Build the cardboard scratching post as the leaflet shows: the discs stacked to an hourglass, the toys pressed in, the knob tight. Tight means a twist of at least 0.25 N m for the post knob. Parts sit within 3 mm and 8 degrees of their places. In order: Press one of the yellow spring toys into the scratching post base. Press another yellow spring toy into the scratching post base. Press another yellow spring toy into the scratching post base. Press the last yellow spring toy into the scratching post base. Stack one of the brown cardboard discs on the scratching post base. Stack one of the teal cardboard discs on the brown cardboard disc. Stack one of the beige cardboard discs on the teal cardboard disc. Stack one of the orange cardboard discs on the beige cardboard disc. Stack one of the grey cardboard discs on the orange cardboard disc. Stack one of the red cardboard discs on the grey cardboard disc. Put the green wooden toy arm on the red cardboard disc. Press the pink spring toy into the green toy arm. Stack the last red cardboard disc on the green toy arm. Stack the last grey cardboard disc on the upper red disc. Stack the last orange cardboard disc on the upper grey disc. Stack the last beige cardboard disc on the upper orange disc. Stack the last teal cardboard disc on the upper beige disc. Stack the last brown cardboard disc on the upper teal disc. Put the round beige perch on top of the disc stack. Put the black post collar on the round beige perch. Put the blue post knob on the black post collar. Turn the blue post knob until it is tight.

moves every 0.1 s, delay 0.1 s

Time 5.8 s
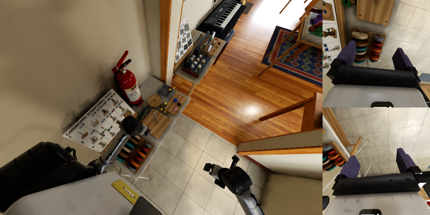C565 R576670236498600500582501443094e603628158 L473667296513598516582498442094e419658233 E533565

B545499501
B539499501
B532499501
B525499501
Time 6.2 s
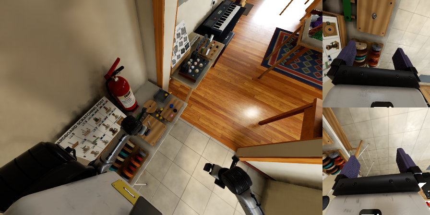C565 R574670234498600500582501443094e602628156 L471668294513598516582498442094e417658230 E533565

B517499501
B508500500
hold
hold
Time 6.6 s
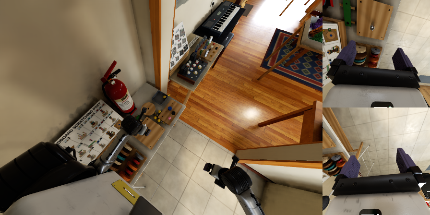C565 R572669233498600500582501443094e600628155 L470667293513598516582498442094e416657230 E533565

hold
hold
hold
hold
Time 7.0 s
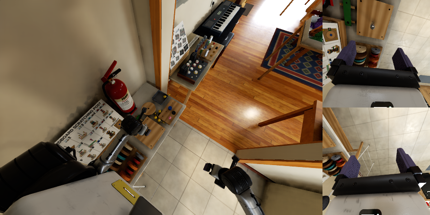C565 R573669233498600500582501443094e601627155 L470667293513598516582498442094e416657230 E533565

hold
B503500500
B510500500
B520499500
B530499500
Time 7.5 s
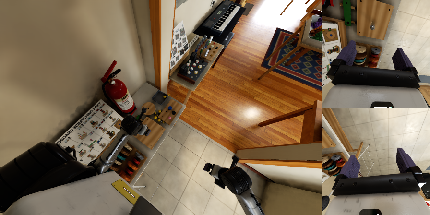C565 R574669234498600500582501443094e603627158 L471667295513598516582498442094e418657233 E533565

B539499500
B547499500
B554498500
B560498500
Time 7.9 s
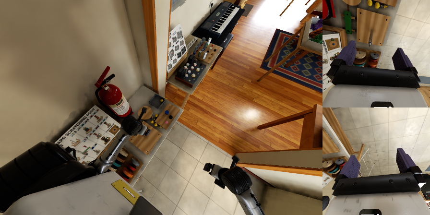C566 R573675237498600500582501443094e603633162 L471672298513598516581498442094e419663238 E533565

B565499500
B568498500
B569498501
B569498501
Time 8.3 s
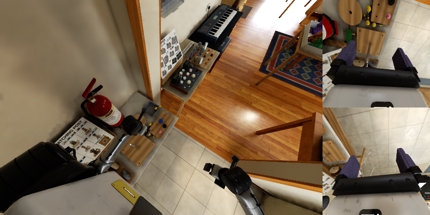C566 R577670236498600500582501443094e607629162 L474668297513598516582498442094e422658236 E533565

B567498500
B565498500
B560498500
B555499500
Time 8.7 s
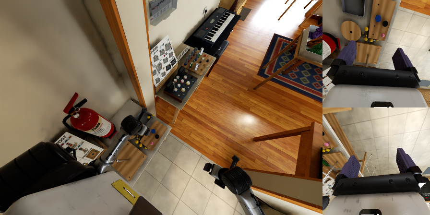C565 R575672236498600500582501443094e604630161 L473669297513598516581498442094e420660237 E533565

B547499500
B540498500
B531499500
B521500500
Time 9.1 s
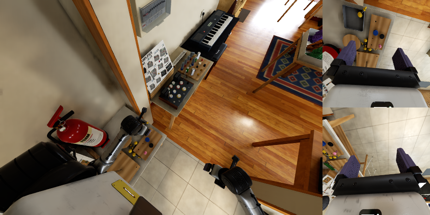C565 R573671235498600500582501442094e600629158 L471668296513598516581498441094e417659234 E533565

B511500500
B503500502
B500500506
B499500513
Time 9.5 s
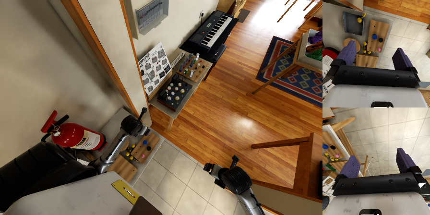C565 R569670231498600500583501444094e598628154 L466667290513598516582498443094e413658226 E533565

B500500520
B501500528
B501500534
B500500541
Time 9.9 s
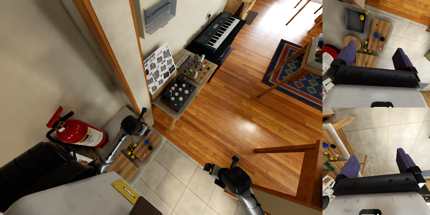C566 R571671235498600500584501445094e601630160 L467669293513598516583498444094e414659228 E533565

B500500547
B500500553
B500500558
B500500563
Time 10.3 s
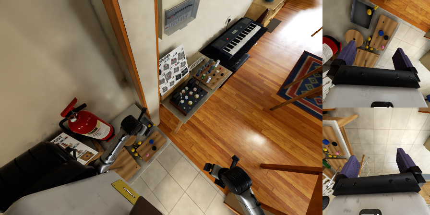C565 R571671237498600500585501447094e603629163 L466668293513598516584498446094e414659225 E533565

B500500568
B500500572
B500500576
B500500579
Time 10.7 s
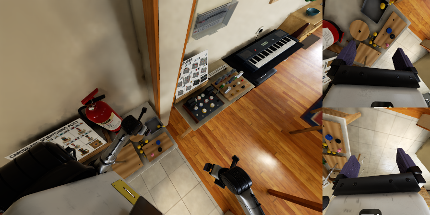C566 R575668233498600500586501448094e609627161 L469666287512598517585498447094e418656218 E533565

B500500581
B500500583
B500500585
B500500585
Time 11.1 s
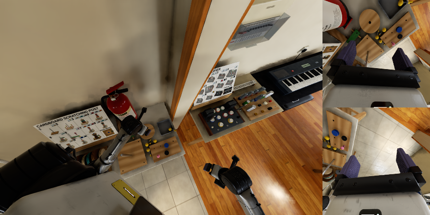C566 R569672233498600500586501449094e603630161 L463670287512598517585498448094e412660218 E533565

B500500585
B500500585
B500500584
B500500583
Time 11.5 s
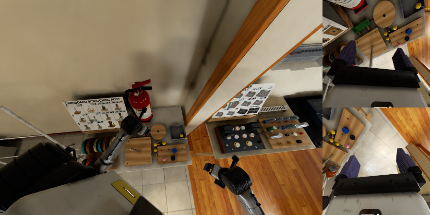C566 R570671237498600500586501449094e603630166 L463669291512598517585498448094e412659222 E533565

B500500581
B500500577
B500500574
B500500570
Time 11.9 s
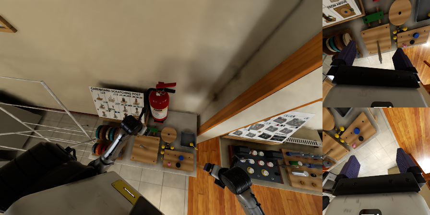C566 R570674237498600500585501448094e603632164 L464671292513598516585498447094e413662224 E533565

B500500566
B500500561
B500500556
B500500550
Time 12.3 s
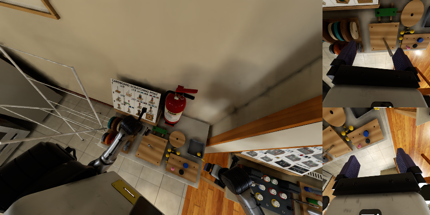C566 R575672238498600500585501448094e608630164 L469670292512598517585498447094e418660225 E533565

B500500544
B500500537
B500500531
B500500524
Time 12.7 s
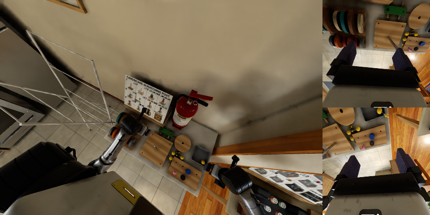C565 R573667232498600500584501446094e603625156 L468664289513598516583498445094e416655224 E533565

B500500517
B500500510
hold
hold
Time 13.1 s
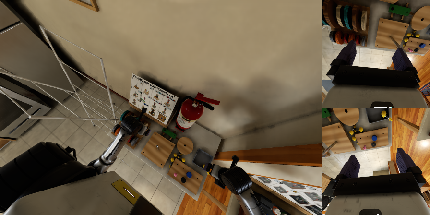C566 R569673226498600500580501441094e594631147 L468670289514598515580498440094e412661228 E533565

hold
E488501
E462504
E429507
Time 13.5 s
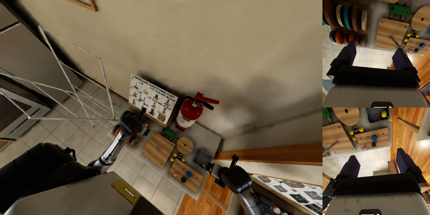C566 R569673226498600500581501441094e595631147 L468670289514598515580498440094e412661227 E531566

E403510
E393511
E405510
E436507
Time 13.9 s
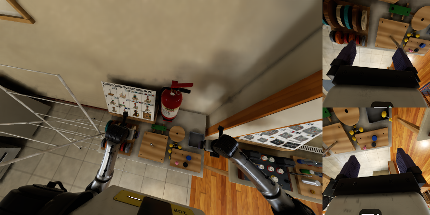C567 R573669255498600499597501475094e626627192 L456667277507598519597498474094e427657198 E507568

hold
hold
hold
hold
